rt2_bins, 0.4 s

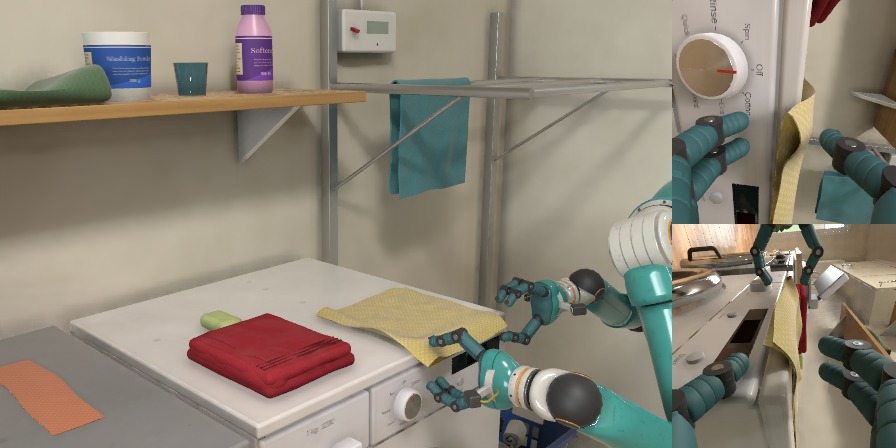R 295 291 848, 17 98 -7, 2 7 100, 54, tips 0 -36 145, 12 35 146, -12 35 146. L 273 529 839, 100 -2 -9, 9 1 100, 55, tips 0 37 145, 12 -35 147, -12 -35 147. Camera -362 1394 1317, 69 -69 -23, -71 -71 0

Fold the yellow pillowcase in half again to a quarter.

0 129 149 128 128 128 128 145 128 128 128 128 128 128 128 128 128 139 128 128 128 128 128 143 128 128 128 128 128 128 128 128 128
